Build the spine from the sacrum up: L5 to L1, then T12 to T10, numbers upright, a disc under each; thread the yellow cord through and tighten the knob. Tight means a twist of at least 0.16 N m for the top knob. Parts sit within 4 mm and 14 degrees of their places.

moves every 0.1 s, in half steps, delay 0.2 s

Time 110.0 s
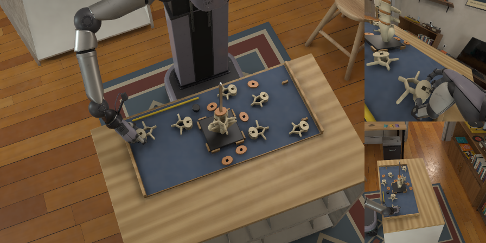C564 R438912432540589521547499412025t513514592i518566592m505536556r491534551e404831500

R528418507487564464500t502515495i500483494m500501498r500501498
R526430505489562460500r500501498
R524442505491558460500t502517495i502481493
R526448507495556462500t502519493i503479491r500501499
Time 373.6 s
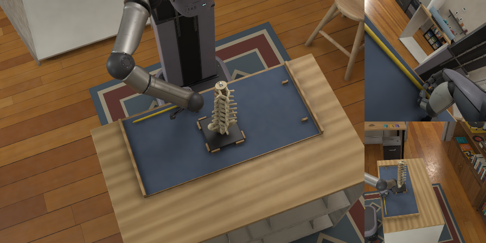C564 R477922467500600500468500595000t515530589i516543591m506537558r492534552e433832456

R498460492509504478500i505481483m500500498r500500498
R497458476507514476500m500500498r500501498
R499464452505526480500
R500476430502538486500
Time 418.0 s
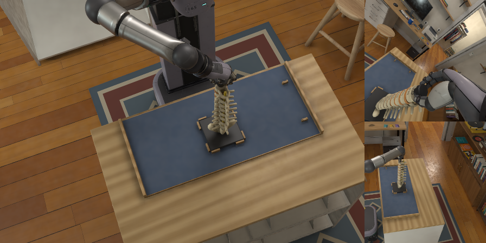C564 R510829436500600500600500507022t513522604i520557605m505557605r491536547e427783474

hold
R500512500
R500514500
R498514498
R498512498
R496510498
R498508500
hold
R500510502
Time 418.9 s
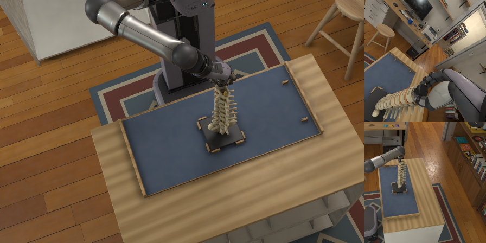C564 R510829436500600500600500507022t513523604i520558605m505557605r491536547e427783474

R500512502
Ri498486496m500488496
hold
R496510502
R498510502
hold
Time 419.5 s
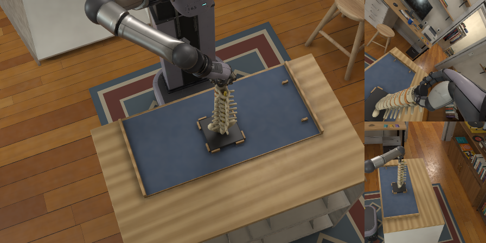C564 R510829436500600500600500507022t512523604i520557605m504557605r491536547e427783474

R500510502
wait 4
R500510502500510500500
R500510502500526500500
R500510502500558500500
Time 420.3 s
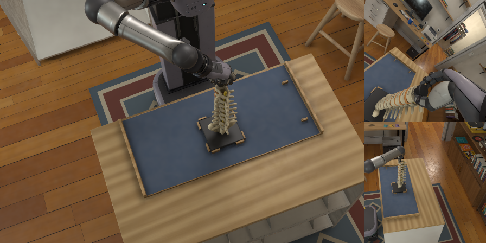C564 R510829436500600500600500507022t512523604i520557605m504558605r491536547e427783474

R502512502500590502500
R502512502502612502500t503521493i498487497m500488496
R502512502502622500500
R500510500500618500500e606396627
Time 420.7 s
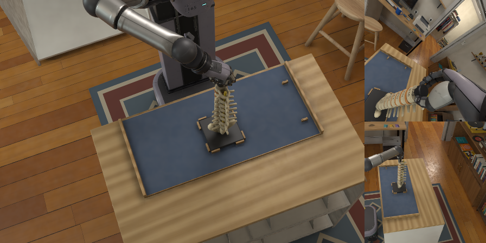C564 R510829436500600500598500482022t511523604i520557605m505558605r491536547e426778479

R498512500500612500500e597426603
R496512500498604500500t506520494i498490497m501490497e576458568
R496512500500598500500t506519495e561476542
R496512500498582500500t506518495i498490497e551486526
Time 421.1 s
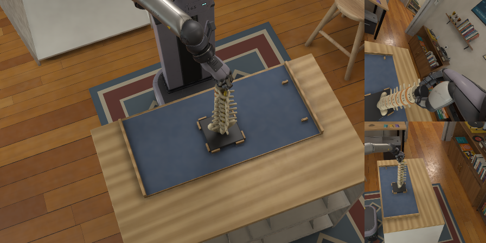C564 R511829436500600500569501428022t509522604i520556605m505558605r491536547e440762497

R498512500498554500500m499491497
Rt503518495m499491497
R498512502500512500500
hold
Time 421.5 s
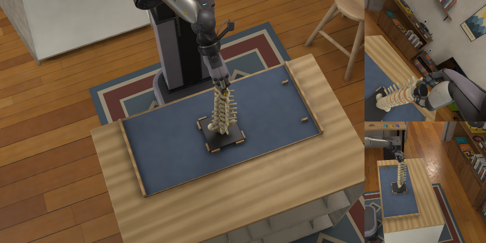C564 R511829436500600500530500404023t512522604i520557605m506558605r491536547e448759502

hold
hold
R500502500500500500500
hold
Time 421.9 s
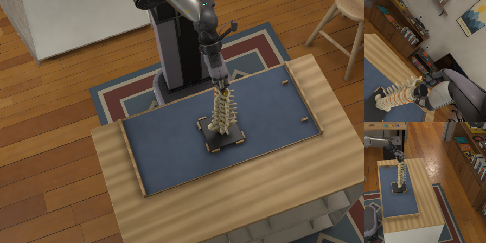C564 R511829436501600500525500403023t513522604i520557605m505557605r491536547e449759502

hold
hold
R500502502
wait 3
R500508502500494500500t502515496i499492498m500493498
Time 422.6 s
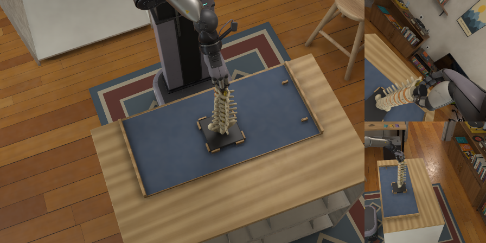C564 R511829436501600500525500403023t513522605i520557605m505557605r491536547e449759502

R498512502500484502500t501505499i500497499m500498499
R498512502500448502500t500499500i500501500m500501500
R498510504500410502500t500498500i500502500m500502500
R500508502500380502500t499496500i499503500m500503500
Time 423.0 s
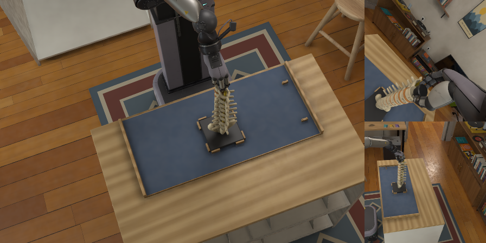C564 R511829436500600500530500405024t513521605i520558605m505558605r491536547e448759502

R498506500500366500500t499496500i500503500m500503500
R498504498500362500500m500503500
R498502496498362498500t500498500i500501500
R498502498500360498500t500498500m500500499r500499501
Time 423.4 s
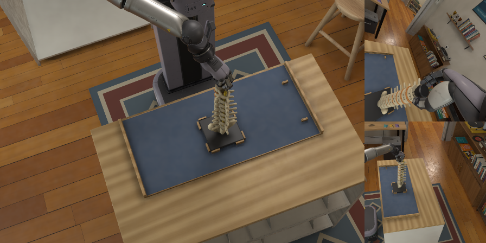C564 R510829436498600501580502440032t513518605i520562605m505562606r491536547e430770487

R500498498500360498500t500499500m500499500r500499504
R502500500500358498500e554570426
R504500500500358496500r500499505
R504500502500358496500m501500500r500499504
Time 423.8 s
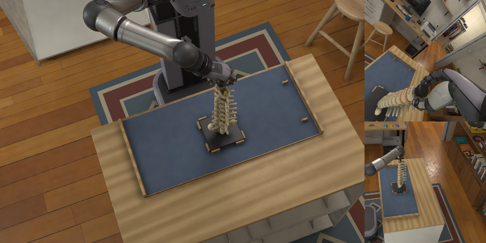C564 R510829436498600500599502512034t513516605i520562605m505562605r491535549e425788471

R504498502502360498500r500499504
R504500504502370498500
R504504504502388500500
R502506504500424500500
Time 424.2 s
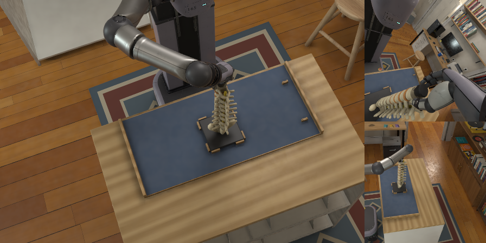C564 R510829435500600499563501577034t513516605i520562605m505562606r491534555e439795462

R500504504500458500500
R500502504
hold
hold
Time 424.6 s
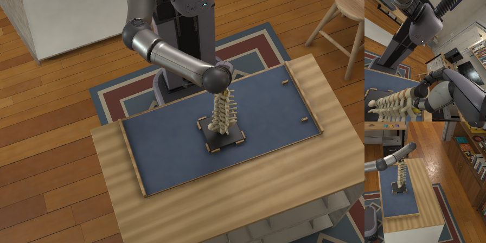C564 R511829435501600500527500596034t513516605i520562605m506562605r491534555e451797459

hold
hold
hold
R500510502
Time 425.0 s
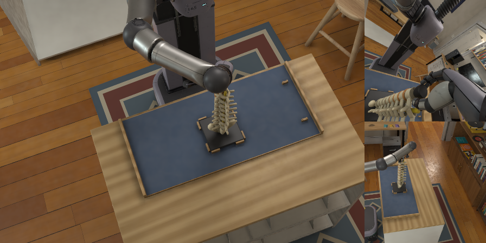C564 R511828435501600500526500597034t513516605i520562605m506562605r491534555e452797459

R500512504
hold
hold
hold
Rt500501500i500499500m500499500
